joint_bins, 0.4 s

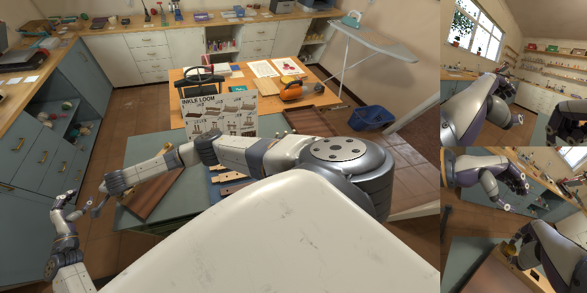R joints 53 -3 -87 68 25 -51 50, 528 189 954, 1 5 -100, 82 57 3, 10, tips 10 29 125, 19 64 125, 7 45 69, -10 42 62, -22 41 55. L joints -1 10 15 78 -56 35 116, 581 290 1006, 68 -67 -31, -70 -46 -55, 46, tips 15 -16 124, 20 -77 125, 4 -77 125, -13 -78 121, -28 -80 109. Torso joints 911. Base. Camera 107 -43 1611, 45 -34 -83, -61 -79 0

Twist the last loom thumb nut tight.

128 128 128 128 128 128 128 42 126 115 130 126 141 130 128 128 128 128 128 128 128 128 128 128 128 128 128 128 128 128 123 128 128 128 128 128 128 128 128 128 128 128 128 128 128 128 128 128 128 128
